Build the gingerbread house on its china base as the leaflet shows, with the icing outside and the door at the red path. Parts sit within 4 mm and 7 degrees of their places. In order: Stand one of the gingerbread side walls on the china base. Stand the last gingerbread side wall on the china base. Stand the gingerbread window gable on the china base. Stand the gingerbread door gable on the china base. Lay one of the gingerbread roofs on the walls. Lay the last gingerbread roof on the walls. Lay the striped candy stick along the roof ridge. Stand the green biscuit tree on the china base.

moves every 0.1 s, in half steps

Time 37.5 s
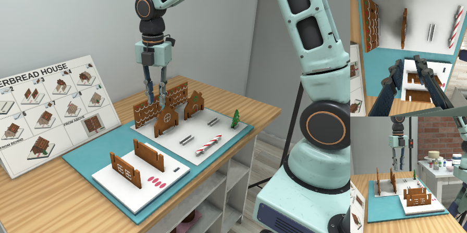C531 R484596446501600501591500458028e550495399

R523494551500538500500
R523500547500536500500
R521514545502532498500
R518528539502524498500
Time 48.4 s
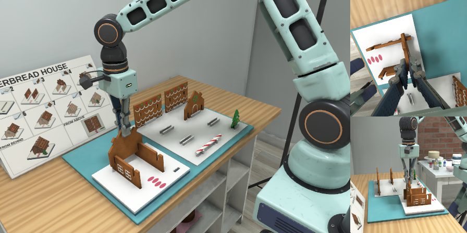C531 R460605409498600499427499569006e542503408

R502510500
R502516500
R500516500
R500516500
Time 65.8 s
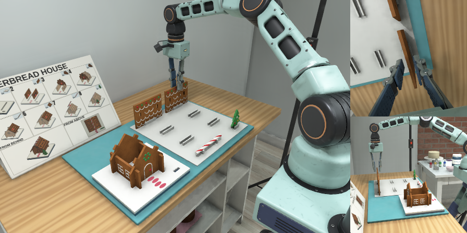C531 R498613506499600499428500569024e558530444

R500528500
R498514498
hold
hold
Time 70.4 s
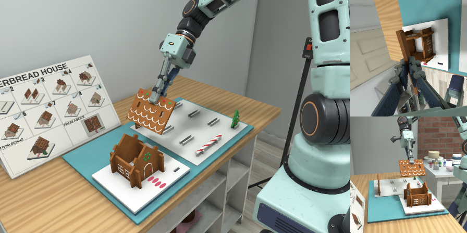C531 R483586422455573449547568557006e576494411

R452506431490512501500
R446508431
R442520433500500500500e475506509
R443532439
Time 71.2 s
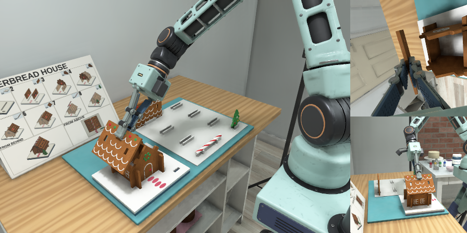C531 R463600398452571449549570551006e565499416

R504528502
R510524509
R511520513
R509516513
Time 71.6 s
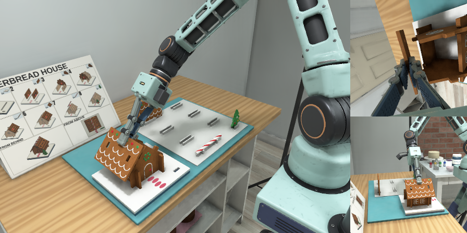C531 R465605399452571449549570551006e564501419

hold
hold
R500500500
hold
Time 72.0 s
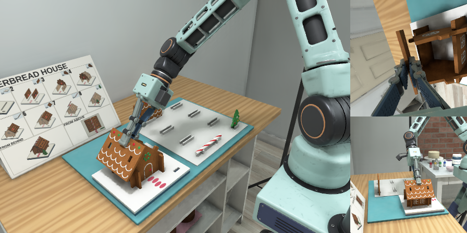C531 R465606400452571449549570551006e564501420

hold
R506502500
R510506503
R508506502
R504504502
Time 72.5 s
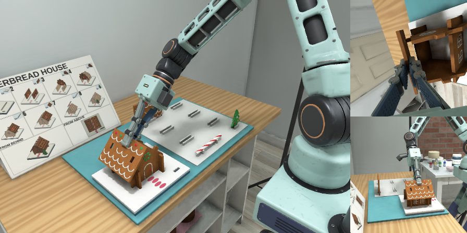C531 R467607400452571449549570551006e565502420

R502502502
hold
hold
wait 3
R502502500
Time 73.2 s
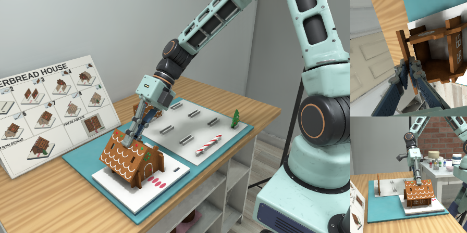C531 R467608400452571449549570551006e565502420

R504504500
hold
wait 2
R500502502
R500504504
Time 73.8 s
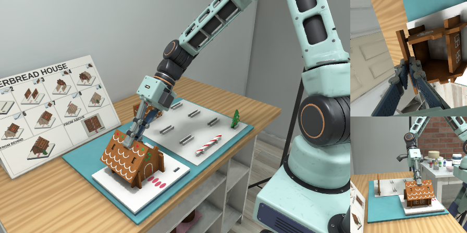C531 R467608400452571449549570551006e565502421

R502506506
R504506504
R504504504
R502504504
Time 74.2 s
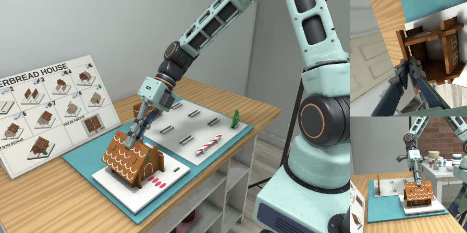C531 R468610402452571449549570551006e565503422

hold
hold
hold
R502500500500500500520
hold
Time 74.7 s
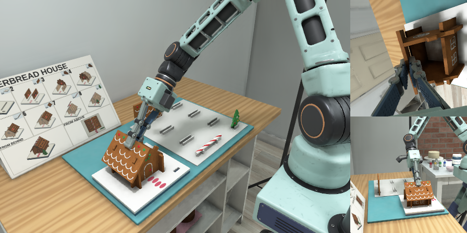C531 R468610402452571449549570551007e565503422

hold
hold
hold
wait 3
R504492504
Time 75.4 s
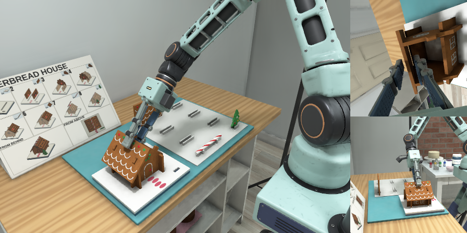C531 R468610402452571449549570551026e566503422

R509484511
R517476519
R521468523
R522458529
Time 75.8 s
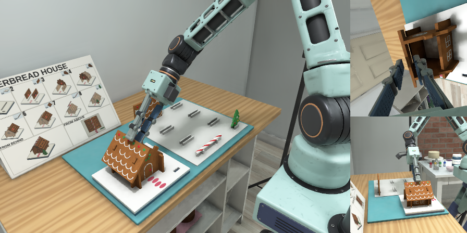C531 R471605406451571449549570551026e569500419

R520452531500498500500
R510466531506488496500
R500486530513476491500
R492500532517470489500
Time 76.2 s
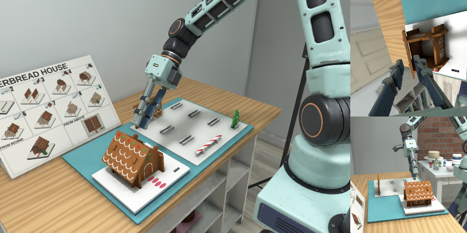C531 R474597412458575449546566559026e569498416

R490504533517468489500
R490504533517468489500
R488504535517468489500
R488506535519468489500
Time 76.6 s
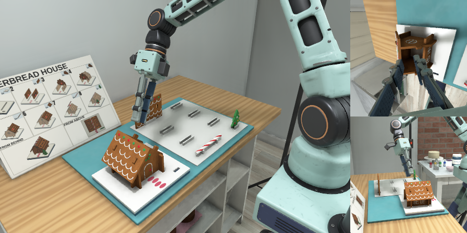C531 R471598420477584450535555576026e559503420

R488506533519470489500
R488504531519470489500
R490506533519470489500
R490506533517468489500
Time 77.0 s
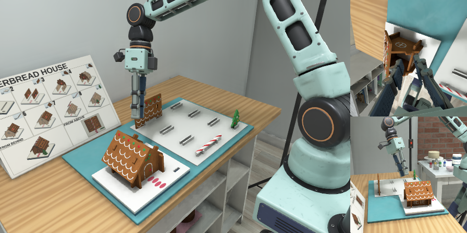C531 R468599426495591459519541589026e549509421

R488506535517468489500
R488506535517470489500
R488504533519470491500
R488504533519468491500
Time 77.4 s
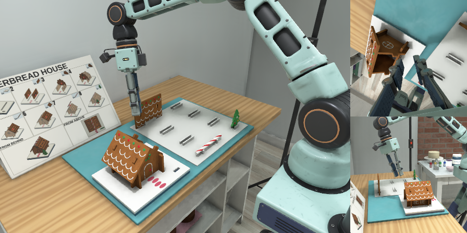C531 R465600434511595472500529596026e538515421

R486504531517468489500
R488506533517468489500
R488506535519468489500
R488504537519470489500
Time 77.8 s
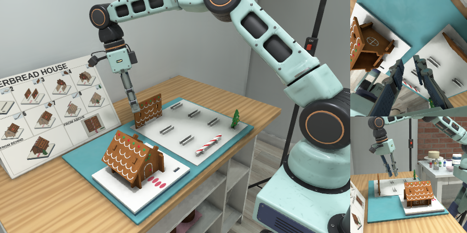C531 R463601441524596488478517596026e528522419

R488504535519470489500
R488504535519468491500
R488502533519468491500
R488502535519468489500
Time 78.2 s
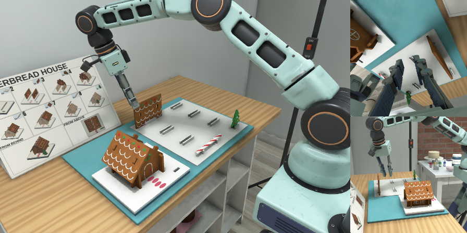C531 R460602448531595507457507590026e521526415

R486502535517468489500
R486502535517470489500
R486504533519468489500
R488506529519468489500
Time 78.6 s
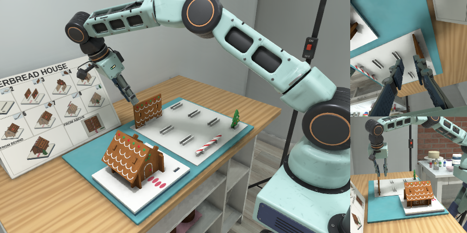C531 R457603455535590527437501578026e516530411

R493510526519472489500
R493522520521482483500
R495536512525494477500
R494544504527500476500
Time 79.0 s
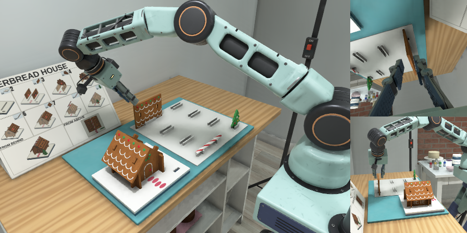C531 R456608459542579545427499568026e510535407

R496542502529500476500
R498538500525500477500
R500534500521500481500
R504528502513498489500
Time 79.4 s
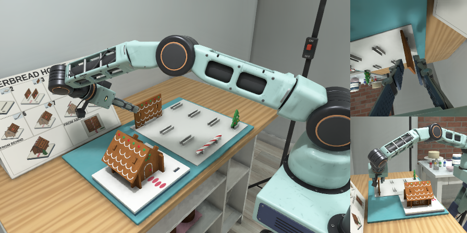C531 R455617459554561558427499569026e501551400

R506526504506498496497
R508522506502500500497
R506522506
R504512504
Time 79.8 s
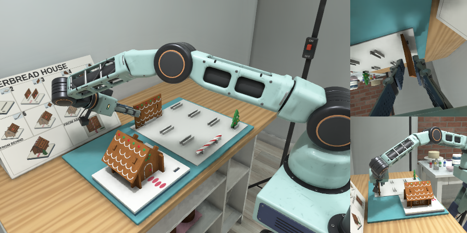C531 R456622461554559560427498568023e500553400

hold
R500500500
hold
hold
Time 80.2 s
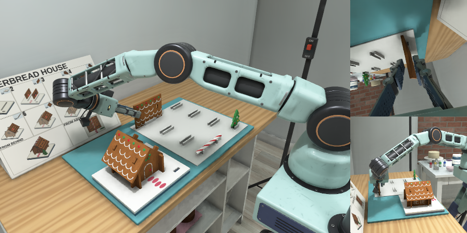C531 R457622461554559560427498568023e500553400

hold
R500500500500500500494
R500500498
hold
hold
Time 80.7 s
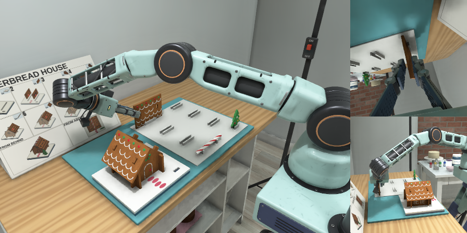C531 R457622460554559560427498568017e500553400

R500500500500500500483
hold
hold
hold
